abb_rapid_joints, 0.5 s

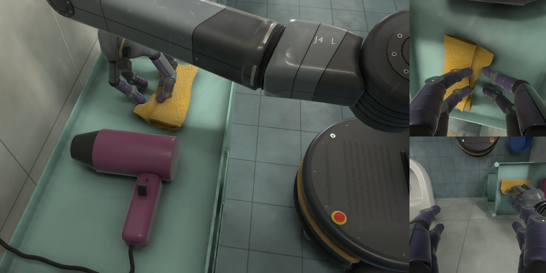R joints 109 13 -94 66 107 -98 -37, 730 -11 1101, 0 0 -100, 0 100 0, 151, tips 22 -87 176, 22 87 176, -22 87 176, -22 -87 176. L joints 70 31 -65 55 -109 98 26, 725 211 826, -12 -2 -99, 99 12 -12, 21, tips 22 20 176, 22 -20 176, -22 -21 176, -22 20 176. Torso joints 571. Camera 538 698 1356, 9 -58 -81, -99 -15 -1
T_ROB_R: MoveAbsJ [109.4,13.5,-93.8,65.9,107.0,-98.4,-37.0], vmax, fine, tool0;
T_ROB_R: g_MoveTo 151.3;
T_ROB_R: Set_thumb [22.1,-87.4,176.0];
T_ROB_R: Set_index [22.1,87.2,176.1];
T_ROB_R: Set_middle [-22.1,87.2,176.1];
T_ROB_R: Set_ring [-22.1,-87.2,176.1];
T_ROB_L: MoveAbsJ [69.8,31.4,-64.6,55.0,-109.1,97.9,26.5], vmax, fine, tool0;
T_ROB_L: g_MoveTo 20.6;
T_ROB_L: Set_thumb [21.8,20.0,176.3];
T_ROB_L: Set_index [22.1,-19.8,175.8];
T_ROB_L: Set_middle [-22.1,-20.8,176.4];
T_ROB_L: Set_ring [-22.1,20.4,176.1];
Set_torso [571.1];

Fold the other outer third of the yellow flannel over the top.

T_ROB_R: MoveAbsJ [109.3,13.3,-93.8,65.7,106.9,-98.4,-37.1], vmax, fine, tool0;
T_ROB_L: MoveAbsJ [69.7,31.4,-64.7,55.0,-109.3,97.7,26.5], vmax, fine, tool0;
T_ROB_L: g_MoveTo 19.3;
T_ROB_L: Set_thumb [21.8,20.1,176.3];
T_ROB_L: Set_index [22.1,-18.3,175.4];
T_ROB_L: Set_middle [-22.1,-21.2,175.9];
T_ROB_L: Set_ring [-22.1,20.3,176.3];
